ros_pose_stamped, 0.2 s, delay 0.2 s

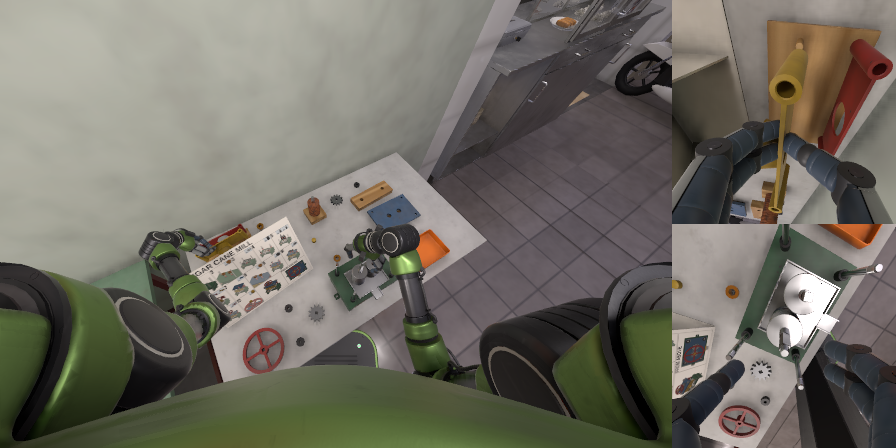R 377 -89 291, -2 2 -100, -47 -88 0, 71, tips 0 -45 145, 12 44 147, -12 44 147. L 494 529 141, 13 -37 -92, 84 53 -10, 0, tips 0 6 144, 12 -8 146, -12 -9 146. Base. Head 0 60. Camera 100 2 1024, 50 0 -87, 0 -100 0
right_pose: {position: {x: 0.3770, y: -0.0893, z: 0.2913}, orientation: {x: -0.971, y: 0.241, z: 0.012, w: 0.005}}
right_gripper: {position: 0.0714}
right_thumb: {thumb_x: 0.0000, thumb_y: -0.0447, thumb_z: 0.1454}
right_index: {index_x: 0.0115, index_y: 0.0439, index_z: 0.1465}
right_middle: {middle_x: -0.0115, middle_y: 0.0437, middle_z: 0.1466}
left_pose: {position: {x: 0.4940, y: 0.5289, z: 0.1406}, orientation: {x: 0.462, y: 0.863, z: -0.137, w: 0.150}}
left_gripper: {position: 0.0000}
left_thumb: {thumb_x: 0.0000, thumb_y: 0.0061, thumb_z: 0.1441}
left_index: {index_x: 0.0115, index_y: -0.0077, index_z: 0.1462}
left_middle: {middle_x: -0.0115, middle_y: -0.0087, middle_z: 0.1463}
base: {forward: 0.0000, left: 0.0000, turn_left: 0.000}
head: {pan: -0.001, tilt: 1.046}

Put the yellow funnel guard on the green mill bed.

right_pose: {position: {x: 0.3767, y: -0.0895, z: 0.2914}, orientation: {x: -0.971, y: 0.241, z: 0.012, w: 0.005}}
right_gripper: {position: 0.0726}
right_thumb: {thumb_x: 0.0000, thumb_y: -0.0450, thumb_z: 0.1454}
right_index: {index_x: 0.0115, index_y: 0.0443, index_z: 0.1465}
right_middle: {middle_x: -0.0115, middle_y: 0.0447, middle_z: 0.1466}
left_pose: {position: {x: 0.4940, y: 0.5278, z: 0.1425}, orientation: {x: 0.462, y: 0.862, z: -0.139, w: 0.155}}
left_thumb: {thumb_x: 0.0000, thumb_y: -0.0220, thumb_z: 0.1261}
left_index: {index_x: 0.0115, index_y: 0.0182, index_z: 0.1313}
left_middle: {middle_x: -0.0115, middle_y: 0.0173, middle_z: 0.1313}
base: {forward: -0.0001, left: 0.0001, turn_left: 0.000}
head: {pan: 0.000, tilt: 1.046}
